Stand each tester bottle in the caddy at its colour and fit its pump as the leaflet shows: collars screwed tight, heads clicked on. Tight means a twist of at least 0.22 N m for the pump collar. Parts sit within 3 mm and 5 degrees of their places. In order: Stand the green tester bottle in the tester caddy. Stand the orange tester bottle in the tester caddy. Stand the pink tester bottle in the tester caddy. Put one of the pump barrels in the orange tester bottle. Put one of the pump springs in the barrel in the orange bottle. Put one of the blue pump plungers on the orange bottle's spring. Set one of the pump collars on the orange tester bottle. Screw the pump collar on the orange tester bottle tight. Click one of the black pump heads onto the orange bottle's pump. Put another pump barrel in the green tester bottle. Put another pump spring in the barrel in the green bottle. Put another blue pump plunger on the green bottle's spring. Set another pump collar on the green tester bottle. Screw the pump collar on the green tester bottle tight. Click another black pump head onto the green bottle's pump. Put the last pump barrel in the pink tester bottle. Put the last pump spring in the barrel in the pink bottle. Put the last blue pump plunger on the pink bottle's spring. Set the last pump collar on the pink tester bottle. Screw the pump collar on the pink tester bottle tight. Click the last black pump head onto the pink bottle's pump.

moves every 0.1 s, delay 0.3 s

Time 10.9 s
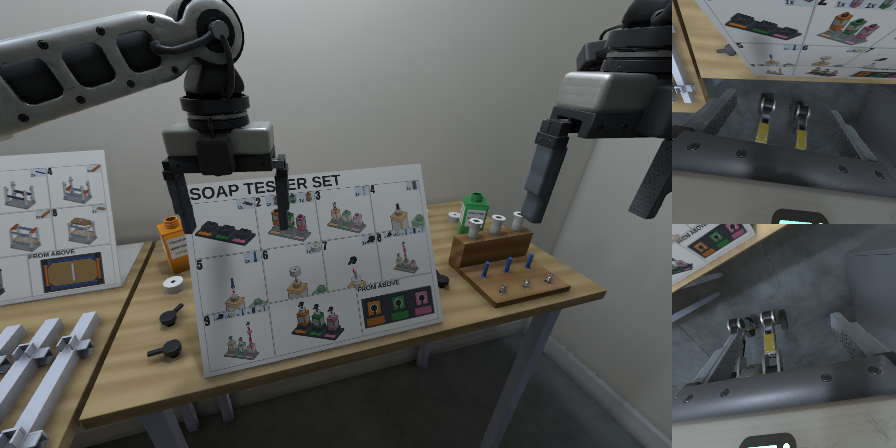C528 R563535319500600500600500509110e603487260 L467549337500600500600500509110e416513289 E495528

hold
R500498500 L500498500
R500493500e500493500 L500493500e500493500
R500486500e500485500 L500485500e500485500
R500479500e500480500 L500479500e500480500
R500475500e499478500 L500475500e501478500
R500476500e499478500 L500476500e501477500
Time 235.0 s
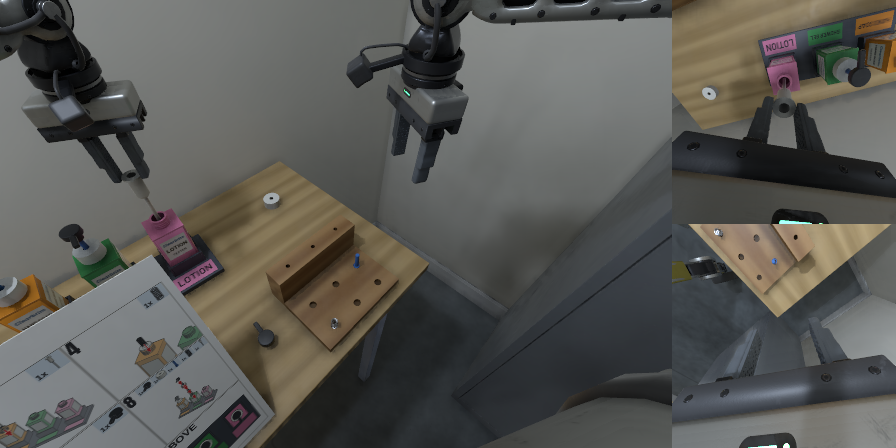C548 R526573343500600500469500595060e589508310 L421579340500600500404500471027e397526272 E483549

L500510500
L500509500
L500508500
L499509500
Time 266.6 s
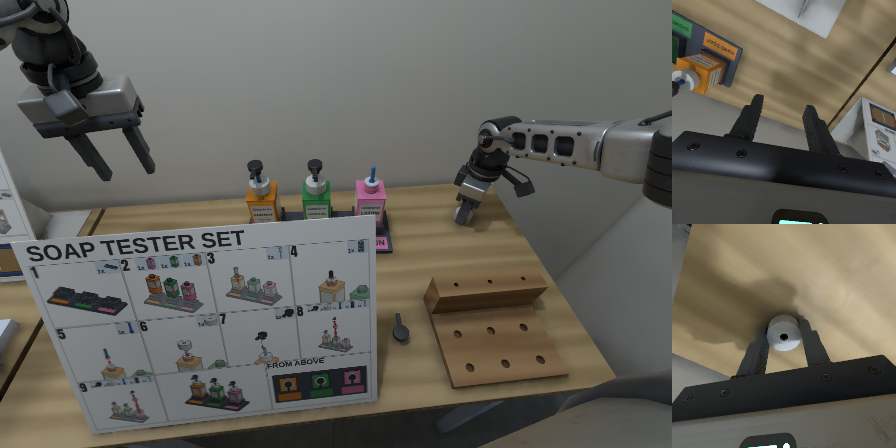C548 R574633373500600500442500418038e590546310 L420574340500600500404500471050e397522272 E483549

R482465498500466499500e505481501
R475463497500460500500e503483501
R472464496499459500500
R470466496499459500500
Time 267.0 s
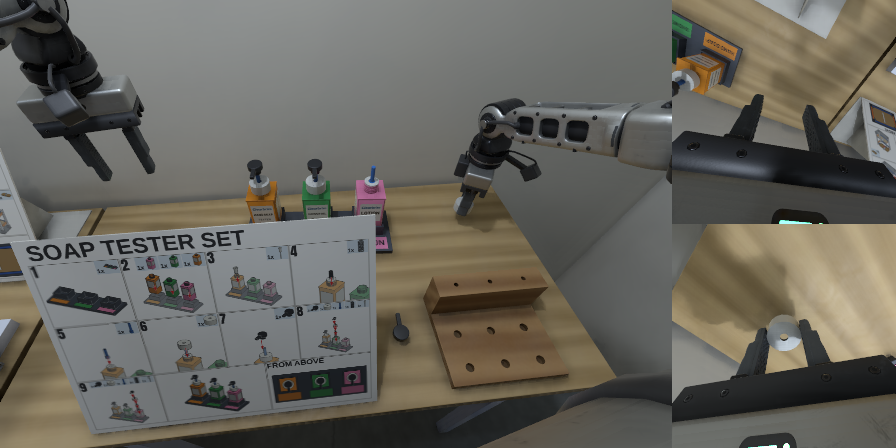C548 R569620372500600501472501404038e594539310 L420574340500600500404500471050e397522272 E483549

R468467496499458500500
R467467496500458500500
R467468496500459500500
R465471496500459500500
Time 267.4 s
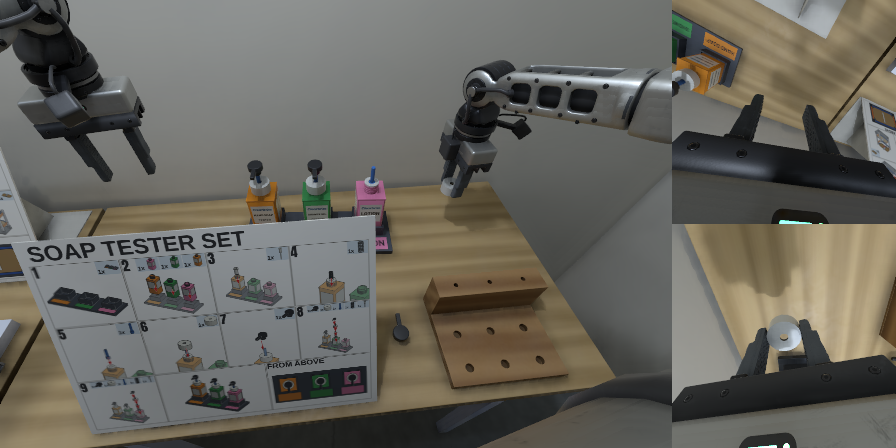C548 R556605370500600500535500406038e593533311 L420574340500600500404500472050e397522272 E483549

R463472495499458500500
R462475494499458500500e480488511
R460477494500458500500
R460480495500460500500
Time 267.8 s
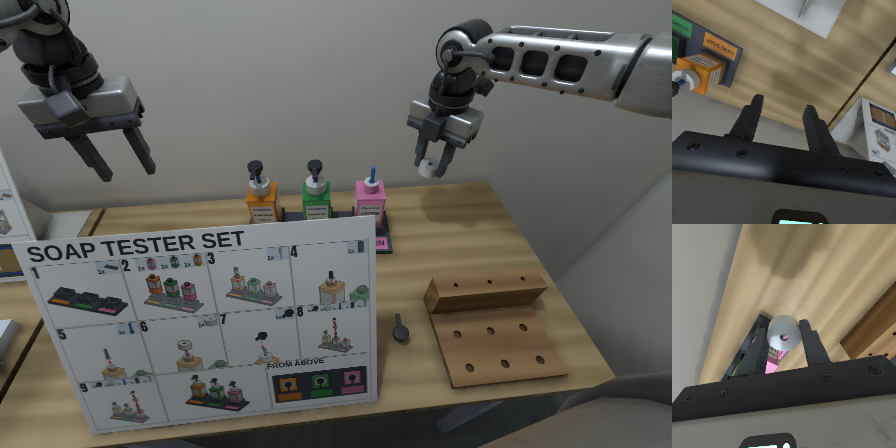C548 R542593369500600501579500439038e589530313 L420574340500600500404500472050e397522272 E483549

R460485496500462500500
R467496496500467500500
R475505496500475500500
R487511498500486500500
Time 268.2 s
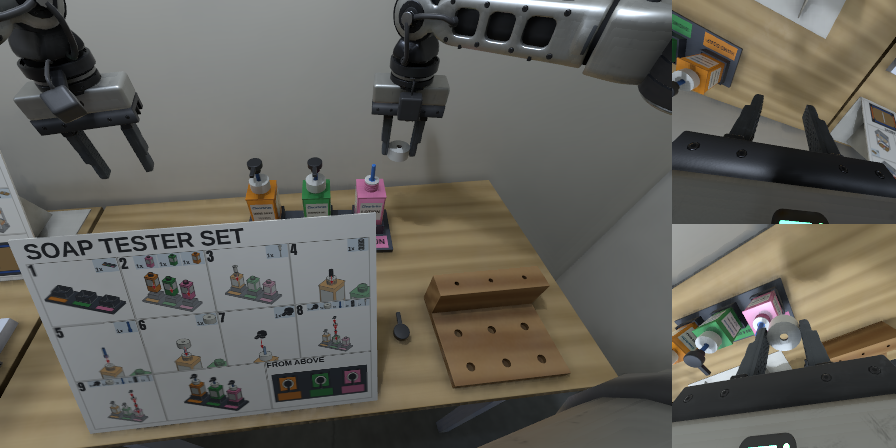C548 R523582366500600500600500504038e577524319 L420573340500600500404500472050e397521272 E483549

R496511499
R500508499
hold
hold
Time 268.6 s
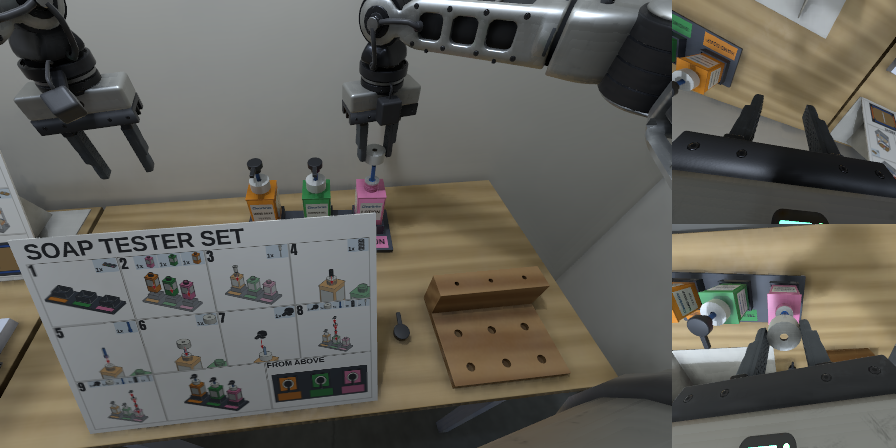C548 R516585365501600500596499529038e572525320 L420573340500600500404500472050e397521272 E483549

hold
R500501501
R500503501
R500504500
R500504500
R500504500
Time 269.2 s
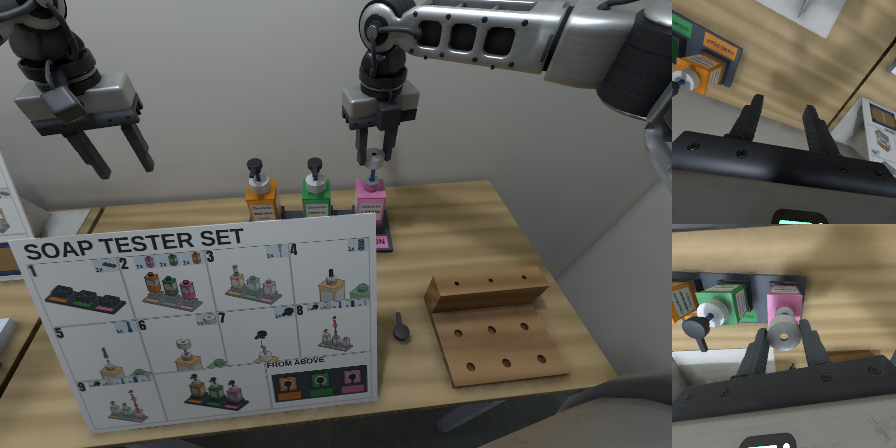C548 R516586365501600500596499528038e573526320 L420573340500600500404500472050e397521272 E483549

R501505500
R501505500
R501505500500500501500
R500505500
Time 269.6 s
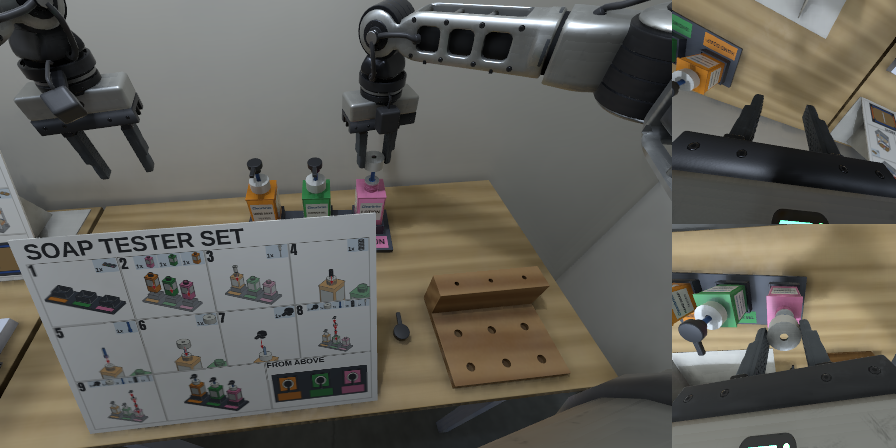C548 R516588365501600500596499528038e572527320 L420573340500600500404500472050e397521272 E483549

R500504500
R500504500
R500504500
R500504500
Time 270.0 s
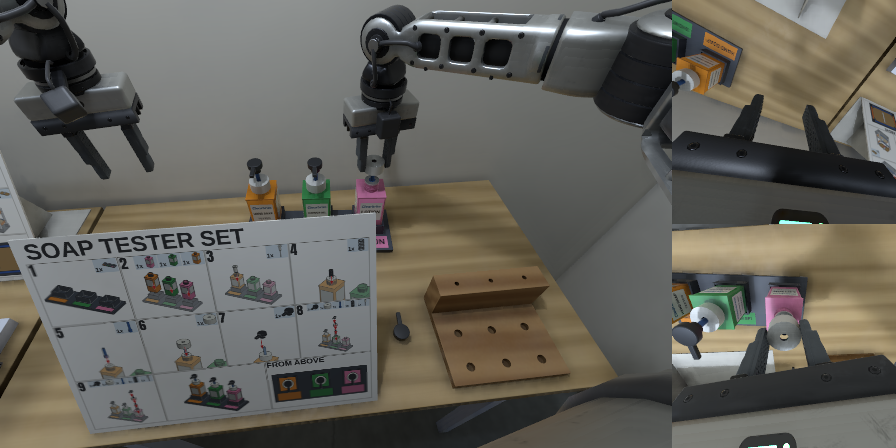C548 R516590365500600500596500528038e573528320 L420573340500600500404500471050e397521272 E483549

R500504500
R500504500
R500504500
R500504499
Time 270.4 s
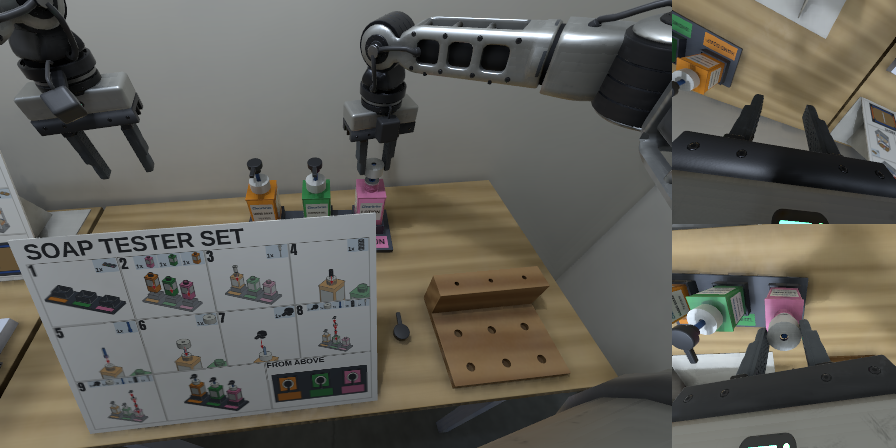C548 R516592365500600500596500528038e573529320 L420573340500600500404500471050e397521272 E483549

R500504499
R500505499
R499505500
R499503500
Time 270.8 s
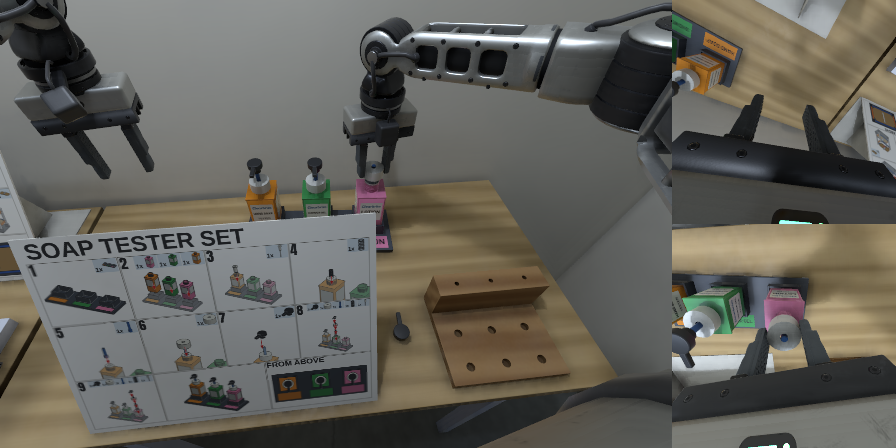C548 R516594365500600500596500528038e573530320 L420573340500600500404500472050e397521272 E483549

R500502500
R500502500
R500503500
hold
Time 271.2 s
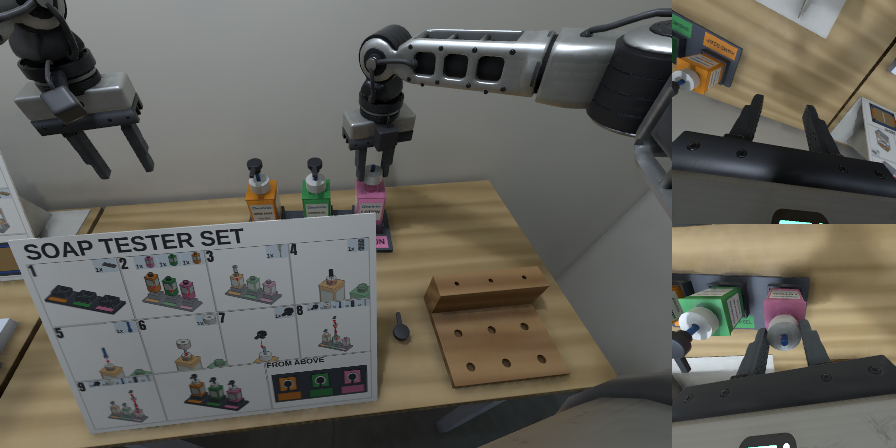C548 R516596365500600500596500528038e573530320 L420573340500600500404500471050e397521272 E483549

R500502500
R500502500
R500503500
hold
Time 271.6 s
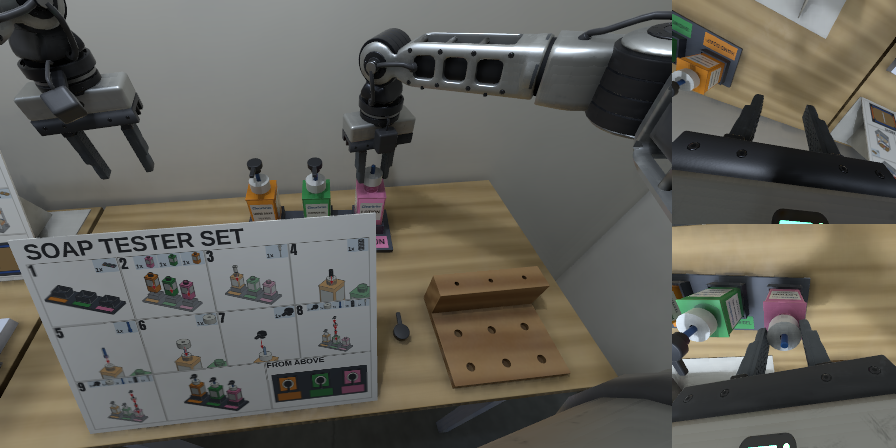C548 R516597365500600500596500528038e573531320 L420573340500600500404500472050e397521272 E483549

hold
R500502500500513500500
R500502500500528500500
R500503500500541500500e501498499
